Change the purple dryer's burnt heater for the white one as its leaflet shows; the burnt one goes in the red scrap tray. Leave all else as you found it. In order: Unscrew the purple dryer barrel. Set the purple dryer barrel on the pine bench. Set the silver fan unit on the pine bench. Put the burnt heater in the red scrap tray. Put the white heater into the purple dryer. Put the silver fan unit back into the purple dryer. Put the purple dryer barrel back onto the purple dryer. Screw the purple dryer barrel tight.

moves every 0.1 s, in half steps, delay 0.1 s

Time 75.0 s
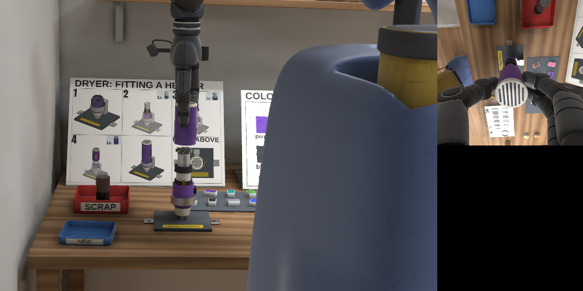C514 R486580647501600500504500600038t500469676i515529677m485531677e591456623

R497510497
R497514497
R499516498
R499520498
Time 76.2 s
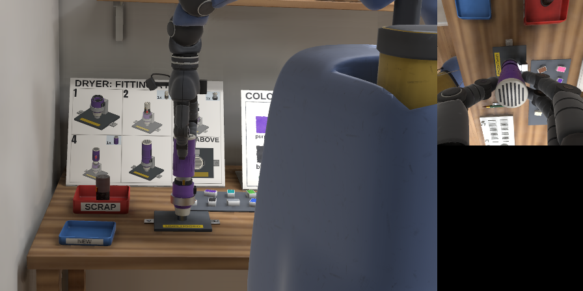C514 R486600647501600500504500600038t500469676i515529677m485531677e586463630

R499514496
R499506496
hold
hold
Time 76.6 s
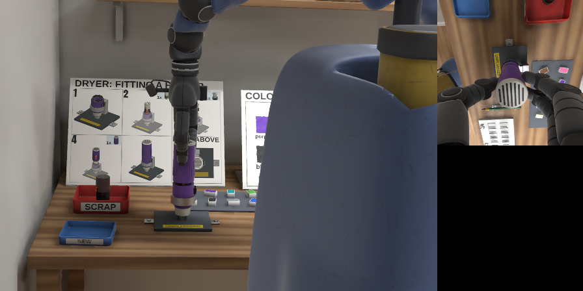C514 R486602647501600501504499600038t500469676i515529677m485531677e585465632

R499502498500522500500
R499502498500546500500
R497502500500570500500
R497502500500586500500
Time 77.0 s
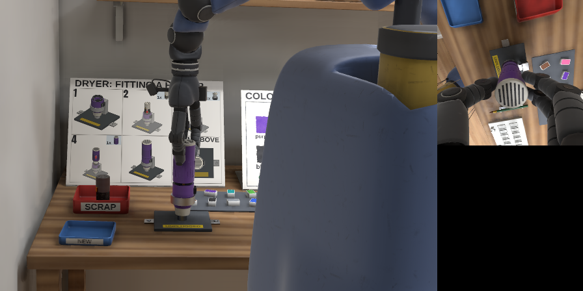C514 R486603647501600500526499596038t500469676i515529677m485531677e586467634

R498502501500598500500
R498502501500604500500m500482495e507538533
R500502500500604500500
R500502500500602500500
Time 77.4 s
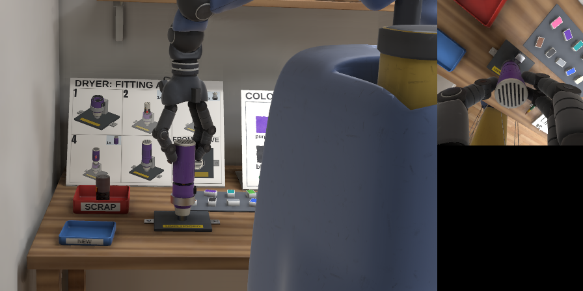C514 R486603647501600500584500555038t500469676i515529677m485530677e588474640

R500502500500602500500
R502502499500602500500e506536529
R502500499499602498500
R502502499500600497500
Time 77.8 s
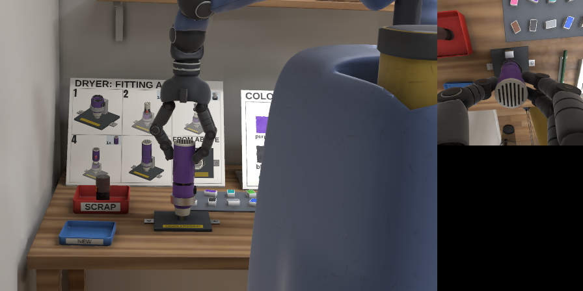C514 R486603648500600499599500483038t500469676i515529677m485530677e591481647

R502502499502600499500
R503500497500602500500e507534525
R503500497500602500500
R502502496500602500500
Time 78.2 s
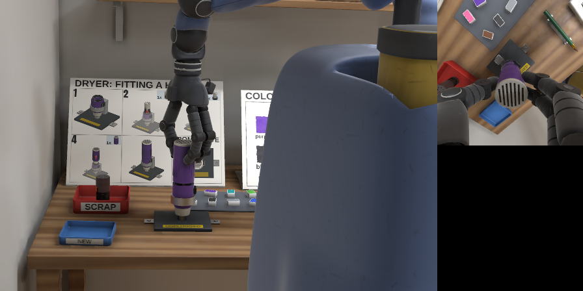C514 R487603648499600499561500421038t500469676i515529677m485531677e593488652

R502500496499600498500e500532518
R502500496499598498500
R501500494500598497500
R501500494500596497500e499528514
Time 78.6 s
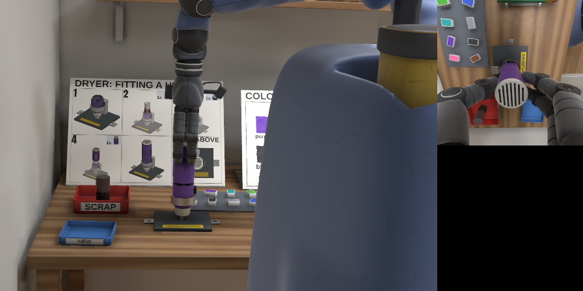C514 R487603648499600499492499400038t500469676i515529677m485531677e594494656

R501500494500596500500
R501500494500596500500
R499500493499596498500e495522509
R498500494499594498500e492490494
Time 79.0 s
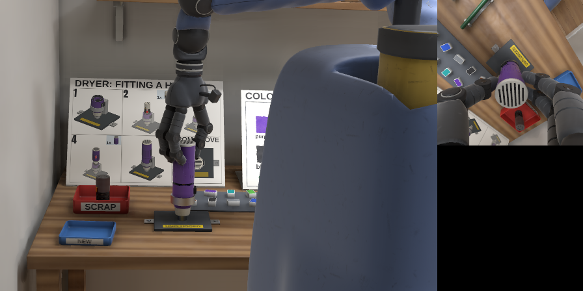C514 R487603647499600500429499430038t500469676i515529677m485531677e595500659

R498500494499590498500e495490494
R498500494500588500500
R498500494500588500500e496518508
R496500495500588500500e496492495
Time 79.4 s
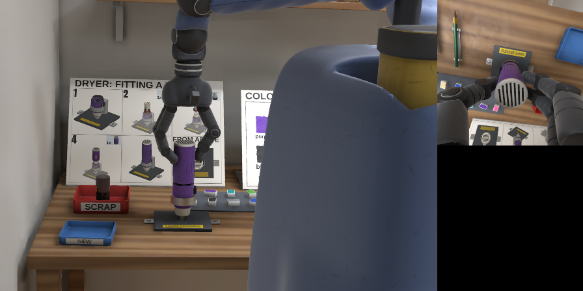C514 R487603647500600500402500482038t500469676i515529677m485531677e594499659

R496500495499590498500e496492495
R496500495499590498500t500515496i500489498m500487497e497506503
R496500495500574500500t500504499i500497499m500496499e499492496
R497500497500554500500t500499500i500501500m500501500
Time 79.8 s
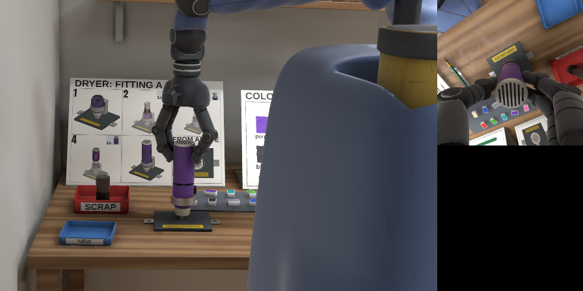C514 R487603646500600500415500553038t500469676i515529677m485531677e593498658

R497500497500530500500t500498500i500502500m500502500
R497500497498504501500t500497500i500503500m500503500
R500500497500478500500t500496500i500505500m500504500
R502498499500456500500t500491500i500509500m500508500
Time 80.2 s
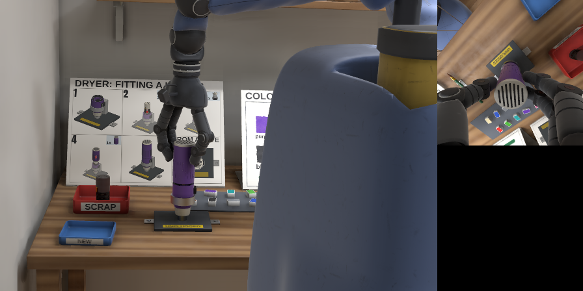C514 R487603646500600500424500565044t500466676i515532677m485534678e593498658

R500496500500430500500t500493500m500506500
R500496500500412500500t500495501i500505501
R500498500500404500500e500478487
R500498500500402500500
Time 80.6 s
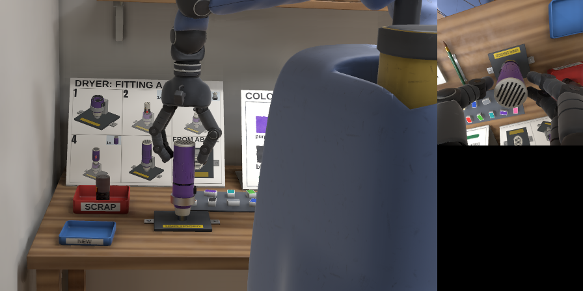C514 R487603647500600500401500516059t500458676i515540678m485540678e593495656

R499496498500402500500e497474484
R499498498501404502500
R499498498501404502500e496474483
R499498498500404500500
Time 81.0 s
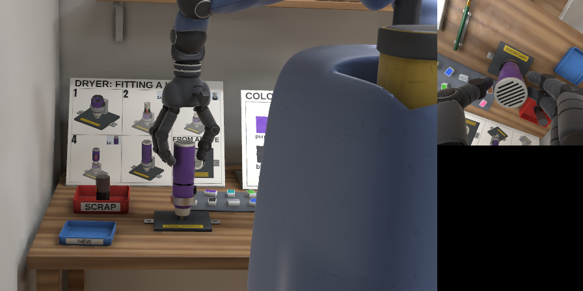C514 R487603647500600500416500446060t500458677i515540678m485540678e593489653

R499498498500402500500
R499496498500402500500e494472479
R499496498500402500500
R497496497501400502500e491468476
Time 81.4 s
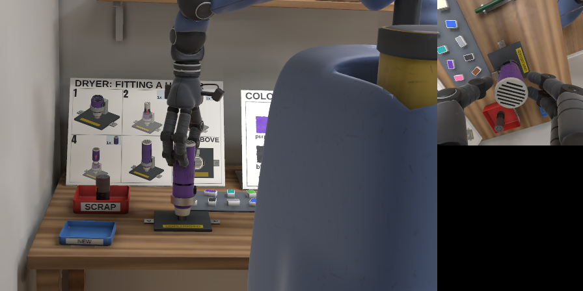C514 R487603647500600499473500404060t500458677i515540678m485540678e592483648

R497498497501400502500
R497498497500400500500
R497498497500398500500e489472473
R497496497501398502500
